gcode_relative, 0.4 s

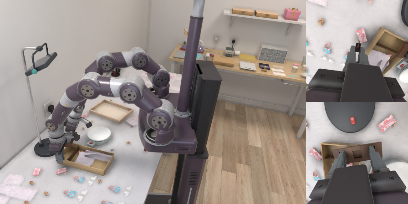R 531 -59 90, 25 -1 -97, -2 -100 0, 60. L 523 127 103, 0 0 -100, -4 -100 0, 11. Base. Camera 139 1024 986, -4 -86 -51, -100 0 7

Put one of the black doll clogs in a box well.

T1 G91 G1 X-0.2 Y12.8 Z-5.5 A0.1 B-0.2 C-3.3 S51.9
T2 G91 G1 X4.2 Y4.7 Z-2.5 A0.2 B-0.3 C-3.2 S7.6
